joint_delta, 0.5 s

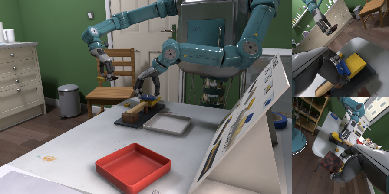R joints 72 58 -78 78 115 -62 -74, 504 -313 852, 0 0 -100, 17 98 0, 51, tips 15 12 124, 21 78 125, 5 78 125. L joints 51 8 -55 77 55 -65 -28, 493 -49 804, 0 0 -100, -25 97 0, 52, tips 15 -14 124, 21 -80 125, 4 -80 125. Torso joints 291. Base. Camera 1188 586 1098, -70 -65 -30, -68 73 -2

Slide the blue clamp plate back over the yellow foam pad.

R500500500500500500500485t501520497i500489499m499492498 L497499499492500507494485t501489498i500508499m500504499
